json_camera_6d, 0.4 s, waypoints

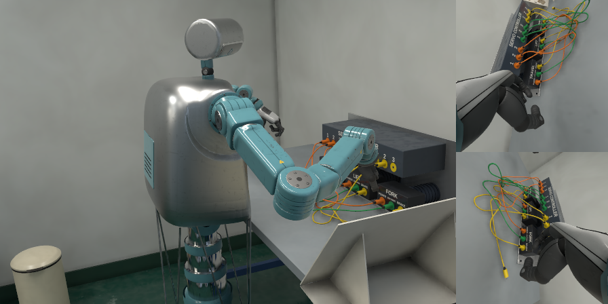R 431 102 1336, 45 85 26, 18 -37 91, 12, tips 18 28 107, 17 66 108, 6 44 74. L 193 -66 1967, 19 86 47, -88 -6 47, 12, tips 18 -28 106, 18 -66 108, 7 -44 74. Base. Camera 653, -7 -96 -26
{"right": {"position": [0.431, 0.102, 1.336], "rotation": [-0.875, 0.364, 0.319, 0.179, -0.370, 0.912], "gripper": 0.012, "thumb": [0.018, 0.028, 0.107], "index": [0.017, 0.066, 0.108], "middle": [0.006, 0.044, 0.074]}, "left": {"position": [0.193, -0.066, 1.967], "rotation": [-0.435, 0.499, -0.749, -0.881, -0.064, 0.469], "gripper": 0.012, "thumb": [0.018, -0.028, 0.106], "index": [0.018, -0.066, 0.108], "middle": [0.007, -0.044, 0.074]}, "base": [0.000, 0.000, 0.000]}

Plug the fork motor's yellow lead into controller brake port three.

{"right": {"position": [0.535, 0.193, 1.360], "rotation": [-0.665, 0.377, 0.645, 0.591, -0.262, 0.763], "gripper": 0.012, "thumb": [0.018, 0.027, 0.107], "index": [0.017, 0.066, 0.108], "middle": [0.006, 0.044, 0.074]}, "left": {"position": [0.193, -0.066, 1.967], "rotation": [-0.436, 0.499, -0.749, -0.881, -0.064, 0.469], "gripper": 0.012, "thumb": [0.018, -0.027, 0.107], "index": [0.018, -0.067, 0.107], "middle": [0.007, -0.044, 0.074]}, "base": [0.000, 0.000, 0.000]}
